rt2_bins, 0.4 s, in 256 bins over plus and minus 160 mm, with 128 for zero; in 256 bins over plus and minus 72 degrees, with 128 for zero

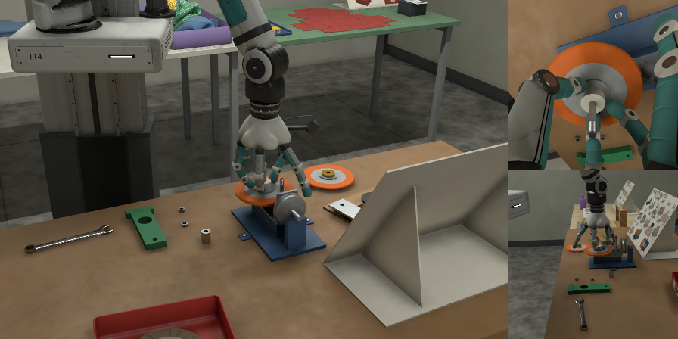R 333 436 85, 0 0 -100, 65 -76 0, 35, tips 0 -26 146, 94 -30 143, 15 20 146, -14 20 146, -94 -31 143. Camera 1439 381 664, -89 3 -45, 3 100 1

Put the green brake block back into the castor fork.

0 128 128 130 128 128 128 184 128 128 128 137 124 121 128 128 128 128 128 128 120 125 122
